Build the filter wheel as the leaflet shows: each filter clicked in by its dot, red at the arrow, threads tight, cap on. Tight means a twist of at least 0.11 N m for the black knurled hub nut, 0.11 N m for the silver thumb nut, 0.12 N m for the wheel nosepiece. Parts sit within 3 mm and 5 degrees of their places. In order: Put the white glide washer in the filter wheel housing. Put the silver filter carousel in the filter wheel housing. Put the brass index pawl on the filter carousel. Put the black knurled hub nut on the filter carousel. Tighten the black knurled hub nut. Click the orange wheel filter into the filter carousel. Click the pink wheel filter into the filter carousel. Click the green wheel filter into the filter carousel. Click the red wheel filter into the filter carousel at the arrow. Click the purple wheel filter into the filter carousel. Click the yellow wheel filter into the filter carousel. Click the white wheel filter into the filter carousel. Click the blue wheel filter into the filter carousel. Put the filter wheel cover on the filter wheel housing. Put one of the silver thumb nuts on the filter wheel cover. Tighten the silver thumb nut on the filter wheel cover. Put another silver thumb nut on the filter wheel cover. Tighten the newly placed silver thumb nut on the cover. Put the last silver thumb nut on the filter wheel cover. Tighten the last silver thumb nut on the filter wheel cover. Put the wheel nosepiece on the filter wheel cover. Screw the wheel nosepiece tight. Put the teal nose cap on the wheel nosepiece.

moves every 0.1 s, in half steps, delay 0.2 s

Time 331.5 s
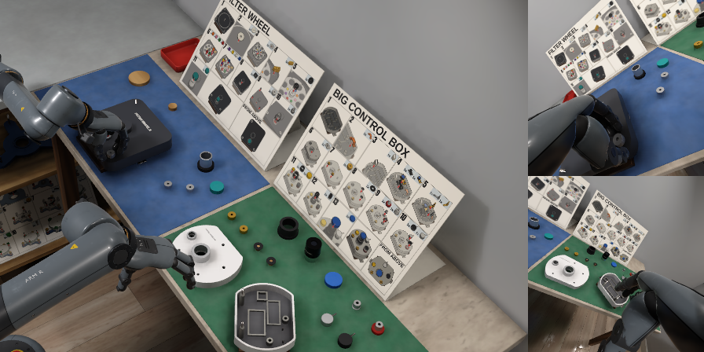C545 R470777451501600499594500534096t517487622i529606623m506607625r482607621e389734377 L429813570499600499430499428028t517476623i525432625m506432625r487460567e345788612

Lt500501500i500503500
Lt500497499i500503499m500501499r500500499
Lt501492497i500506498m500504498r500500497
Lt501487496i499507498m500505498
Lm500504498r500500497
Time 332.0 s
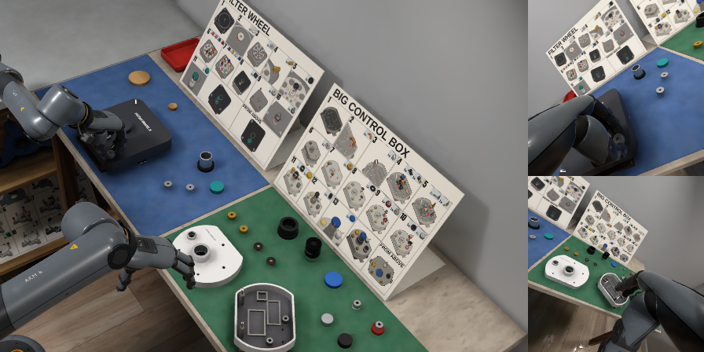C545 R470777451501600499594500534096t517487622i529606623m506607625r482607621e389734377 L429813570499600499430499428015t517470624i525438625m506439625r487460567e345788612

L500500500500508500500t501487496i499508498m500505498r500500497
L501500502500520500500r500500497
L499500502500538500500r500500497
L499500502500554500500t502488497r500500497
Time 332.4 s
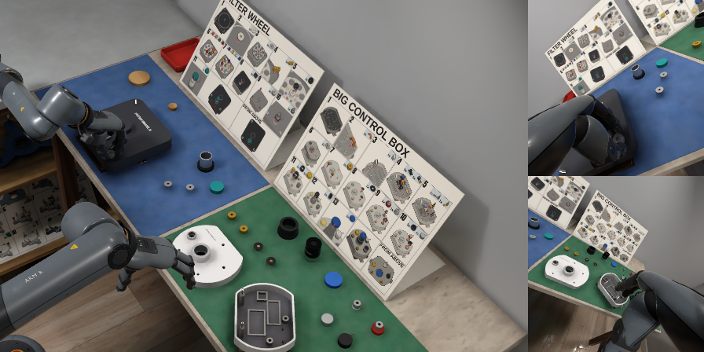C545 R470777451500600499594500534096t517487622i529606623m506607625r482607621e389734377 L429813570499600499429499430012t516468623i525439625m506440624r487460562e344788612

L499500502500570500500
L499500502500584500500m500504499r500499498
L499500502500590500500
L499502502500590500500
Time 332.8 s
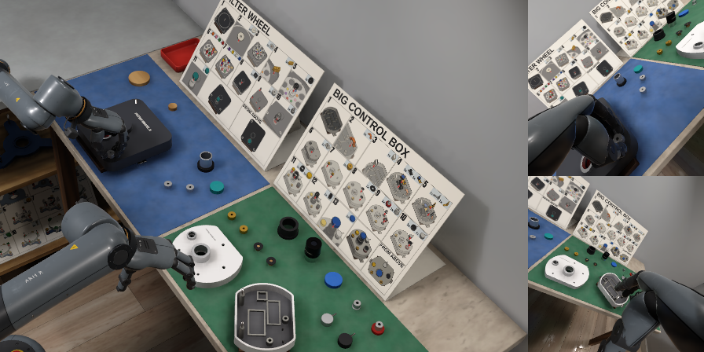C545 R470777451500600499594500534096t517487622i529606623m506607625r482607621e389734377 L429813571499600500408499462012t517469623i525439625m506441624r487460559e333782615

L499502502498592499500r500499499
L499502502498592501500
L501502502500592500500
L501502502500592500500
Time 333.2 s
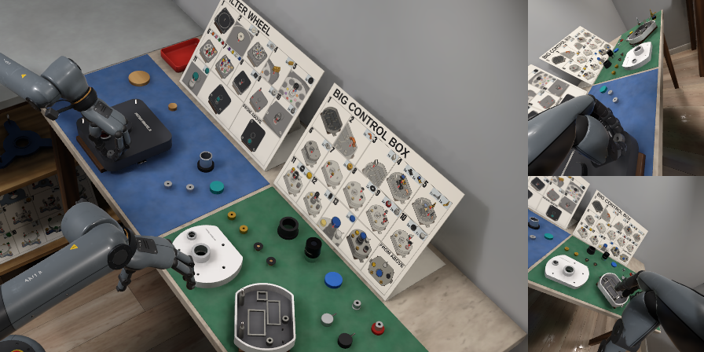C545 R470777451501600499594500534096t517487622i529606623m506607625r482607621e389734377 L428813571499600501404499528011t517468623i525439625m506441624r487459557e324773616

L501502502498592501500
L503502503498592501500
L501502502500590500500
L501502502501592502500
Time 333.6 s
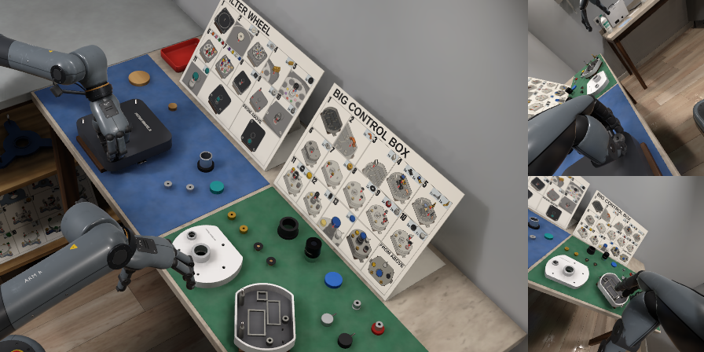C545 R470777451501600499594500534096t517487622i529606623m506607625r482607621e389734377 L429813571500600501443499582011t518468623i525439625m506441624r487458557e333777616

L501502502501592502500t499489496i499509497r500499499
L500504500501592502500
L500504500501592502500e578472482
L502502499502592501500e571438488
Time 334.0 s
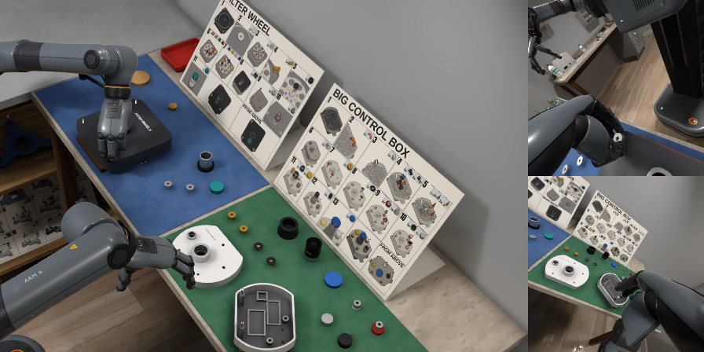C545 R470777451501600499594500534096t517487622i529606623m506607625r482607621e389734377 L429813572501600501507499600011t517467623i525439625m506441624r486458557e350782613

L502500499502592499500e565430486
L502500499500592500500e557434482
Re500494500 L502500499501584502500e548438480
L502500499502572501500e538444481
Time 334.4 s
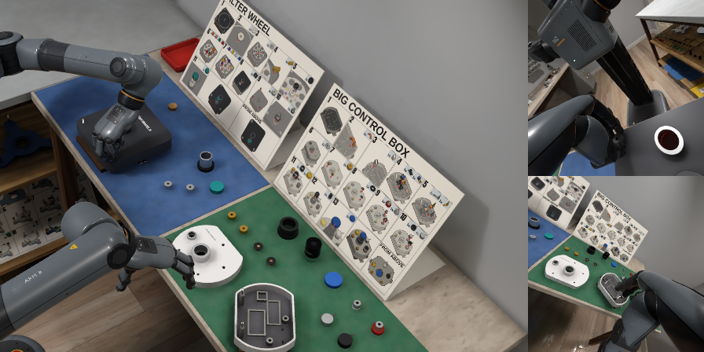C545 R470777451501600499594500534096t517487622i529606623m506607625r482607621e389735377 L429813571502600500569499573011t516468623i525439625m506441624r486457556e365773609

L502500499502554499500e527456486
L500500500500536500500e516470491
Re500504500 L500500500500520500500e509482493
Lt502488497
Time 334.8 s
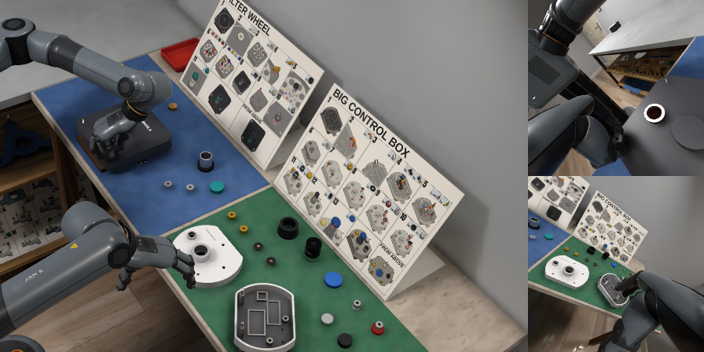C545 R470777452501600499594500534096t517487622i529606623m506607625r482607621e389734377 L430813571501600500596499528011t516468623i525439625m506441624r486457556e373761606

hold
hold
Lt501490497i499507497m500504498
Lt501495499i500503499m500502499
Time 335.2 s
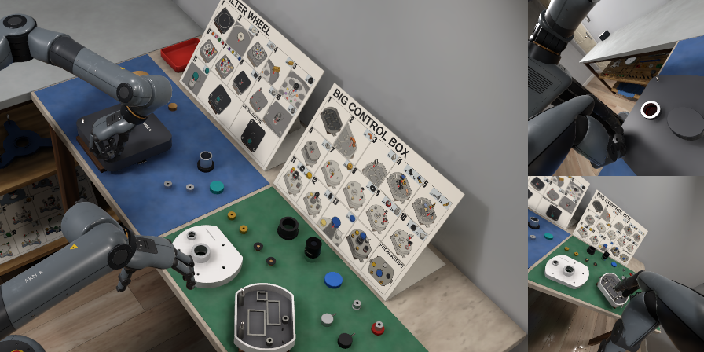C545 R470777451500600499594500534096t517487622i529606623m506607625r482607621e389734377 L430813571501600500598499520011t516468623i525439625m506441624r486457556e374759605

Lt500501500i500499500m500499500
Lt500501500
Lt500502500i500499500m500498500
Lt500502500i500498500m500498500
Lt500504500i500496500m500496500
Lt500505500i501493500m500492500r500502504
Li500495500m500494500r500503506
Lr500502508
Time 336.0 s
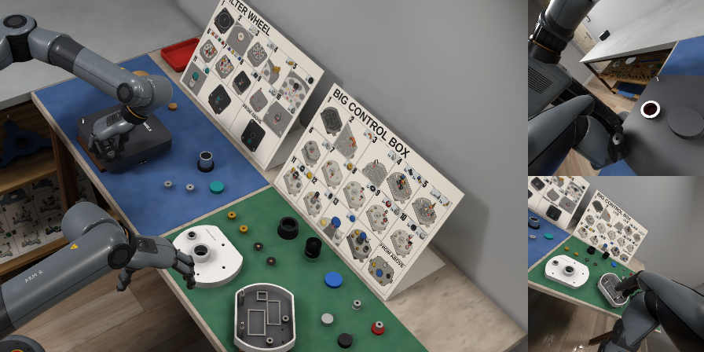C545 R470777452500600499594500534096t517487622i529606623m506607625r482607621e389734377 L430813571501600500598499520019t516472623i525436625m506437624r486457556e374759605

hold
L500500500500492500500r500500504e500492500
L500500500500480500500e495490504
L501498502500462500500e488490508
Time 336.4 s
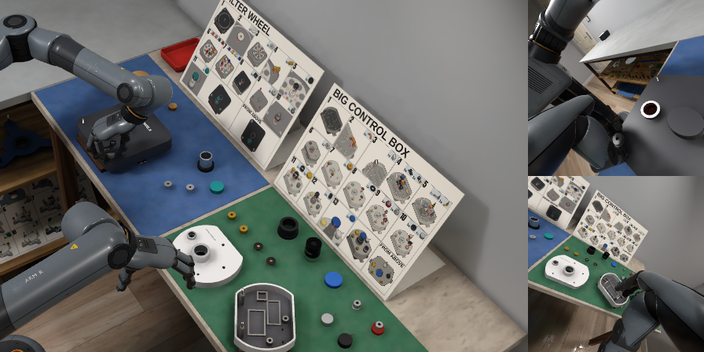C545 R470777452500600499594500534096t517487622i529606623m506607625r482607621e389734377 L430813571501600500598499520028t516475623i526431625m506431624r487460564e374759605

L501500502500446500500r500500501
L498500501500430500500
L498496501500418500500
L496498501498412501500e444488528
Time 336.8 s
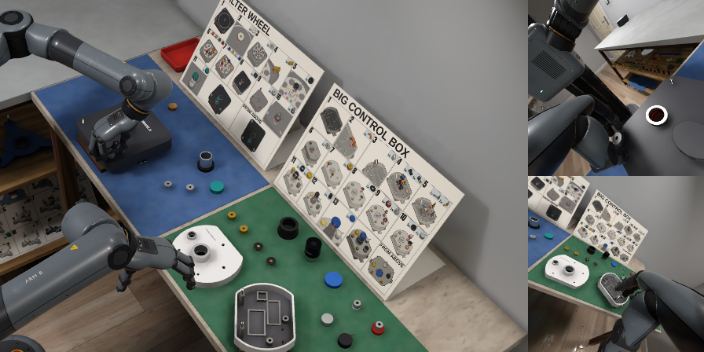C545 R470777451500600499594500534096t517487622i529606623m506607625r482607621e389735377 L430813571501600501589499545028t516475623i526431625m506431624r487460566e372757607

L498500501498410499500e431482528
L498502501499408498500e424480525
L498502501500408500500e421484522
L498498501499410498500e419476516
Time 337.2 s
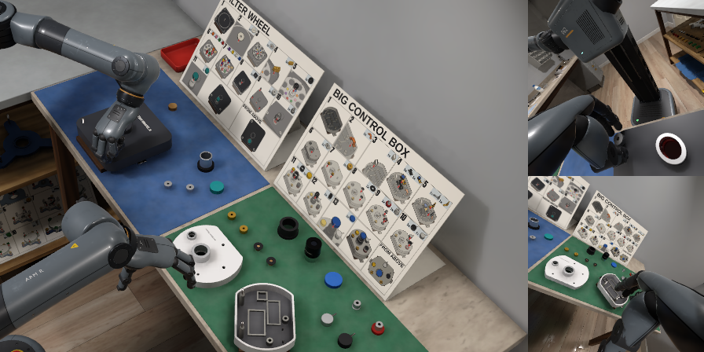C545 R470777452501600499594500534096t517487622i529606623m506607625r482607621e389734377 L429813572501600501544499590028t516475623i526431625m506431624r487460567e360754612

L498500501499410498500e420472510
L498500501499410498500e422472503
L498500501499410498500e427472500
L498500499499412498500e434476496
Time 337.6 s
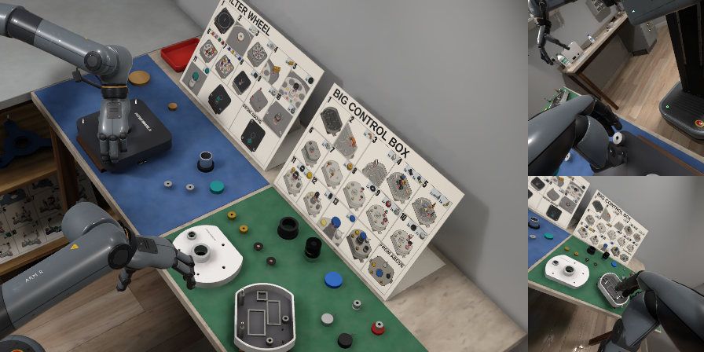C545 R470777452500600499594500534096t517487622i529606623m506607625r482607621e389734377 L429813572500600502477498597028t516475623i526431625m506431624r487460567e343750616

L498500499499418498500
L498502499499422498500
L499500496499424498500
L498500494499428498500
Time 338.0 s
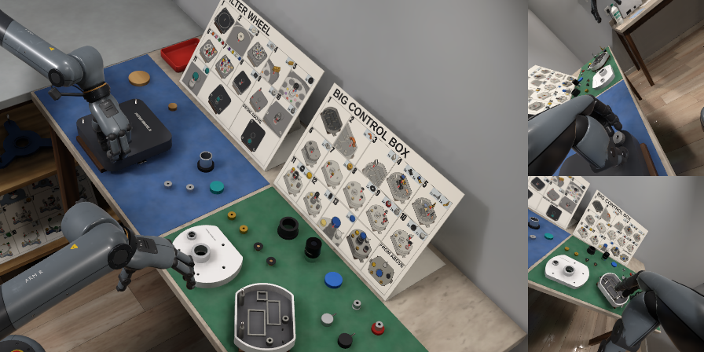C545 R470777452500600499594500534096t517487622i529606623m506607625r482607621e389734377 L429813572499600501423498563028t516475623i526431625m506431624r487460567e329745615

L499500496501448498500
L499500498501470498500
L499500498500480500500e501512504
L501500498500482500500e504528507
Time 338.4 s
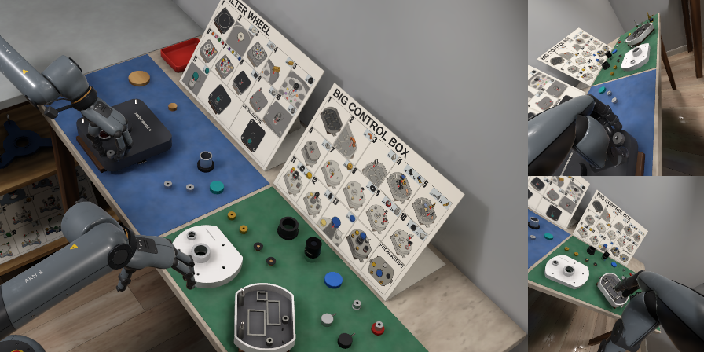C545 R470777451500600499594500534096t517487622i529606623m506607625r482607621e389734377 L428813571499600500402499518028t516475623i526431625m506431624r487460567e325745615

L501502498500482500500e503550510
L500502500500482500500e500566508
L498500501500480500500e500574506
Re502506499 L500498500502480499500e505574505
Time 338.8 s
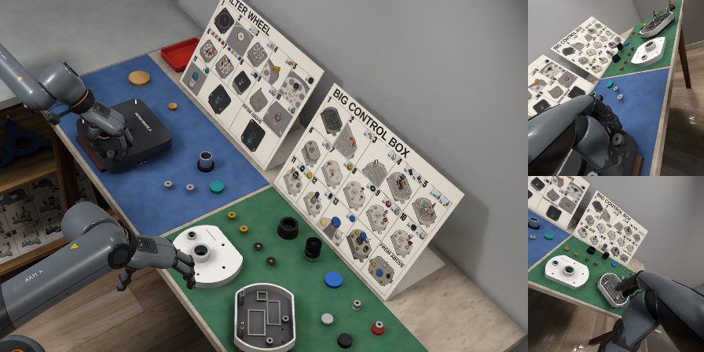C545 R470777452501600499594500534096t517487622i529606623m506607625r482607621e389733377 L428813571499600500400499504028t516475623i526431625m506431624r487460567e326751616

L500498500502480499500e513578501
Re498494501 L500500500500466500500e523612492
L500502500500446500500e543624482
L501500502500434500500e559586479
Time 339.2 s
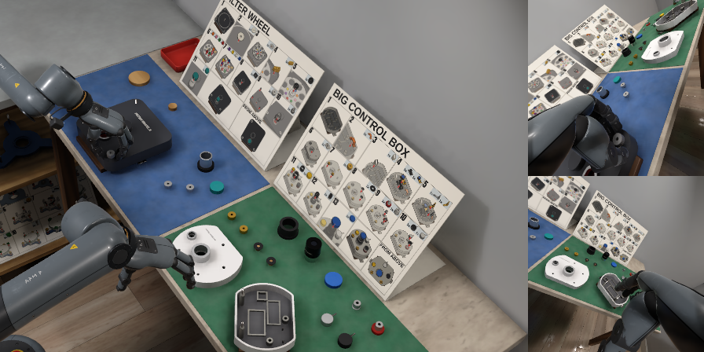C545 R470777451501600499594500534096t517487622i529606623m506607625r482607621e389735377 L428813571499600500401499489028t516475623i526431625m506431624r487460567e327767617

L499500498502434501500
L501498498502440501500
L503500497502454499500e554508491
L501500498502472499500e536496496
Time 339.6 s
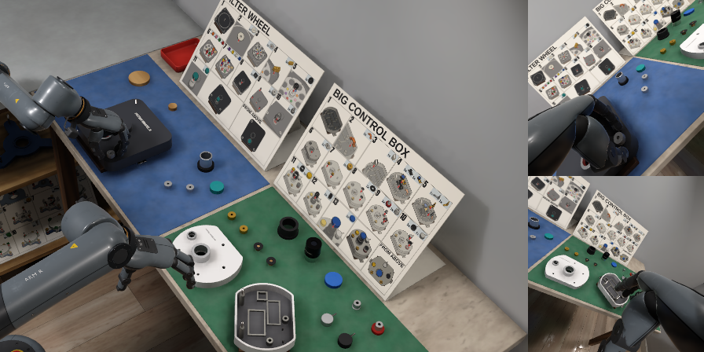C545 R470777452501600499594500534096t517487622i529606623m506607625r482607621e389734377 L428813571499600499415499447028t516475623i526431625m506431624r487460567e337786613

L499500498501486502500
L500500500501496502500
hold
L500500500
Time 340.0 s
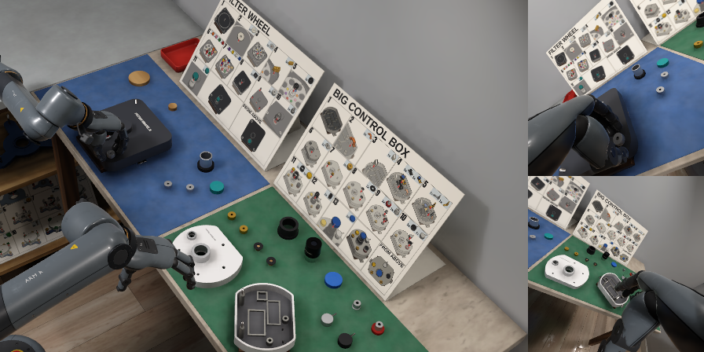C545 R470777452501600499594500534096t517487622i529606623m506607625r482607621e389734377 L428813570499600499431499428028t516475623i526431625m506431624r487460567e345788612

Lt500497500i500505499m500503500
Lt500492500i499507499m500509500
Lt500490500m500510500
Lt500496500i500504500m500505500
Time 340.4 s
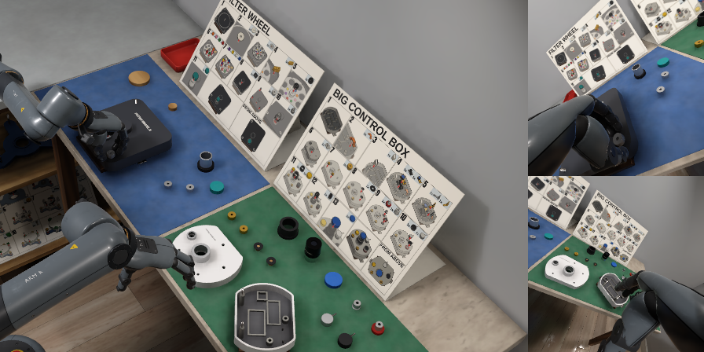C545 R470777452501600499594500534096t517487622i529606623m506607625r482607621e389734377 L429813571499600500431499428024t517474623i525433625m506433625r487460567e345788612

Lt500502500i500503500m500503500
Lt501497499i500500499m500502499
Lt501491498i500502499m500504498r500500498
Lt501486496i500504499m500506497r500500497
L500500500500502500500r500500497
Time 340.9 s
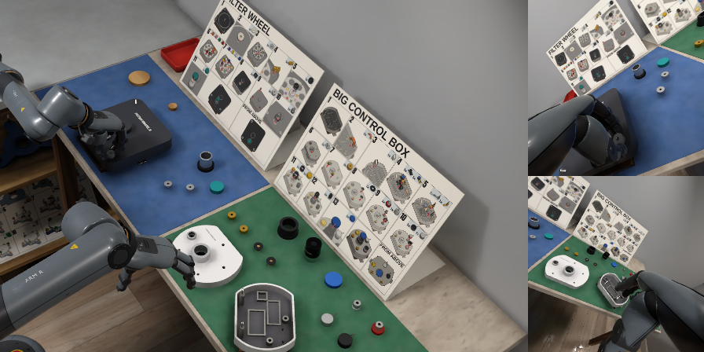C545 R470777452500600499594500534096t517487622i529606623m506607625r482607621e389734377 L429813571499600500431499428014t517470623i525437624m506440625r487460567e345788612

L500500500500514500500i500505499r500500497
L498498501500528500500m500506498r500500497
L498498501500544500500r500500497
L498500501500560500500r500500497e438486509
